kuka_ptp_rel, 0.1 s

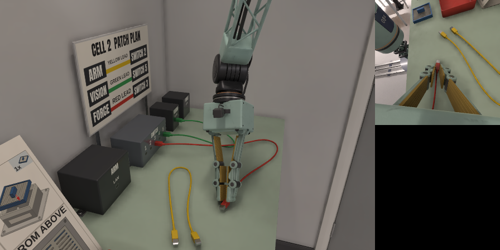R joints 52 51 105 17 57 -137, 462 -420 31, -12 54 -83, 93 -23 -29, 14. Torso joints 140. Base. Camera 367 200 525, 28 -86 -43, -95 -31 0

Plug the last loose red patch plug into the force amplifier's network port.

PTP_REL {A1 0.00, A2 -0.95, A3 1.76, A4 0.67, A5 -2.84, A6 -1.42}
GRIP(12.3)
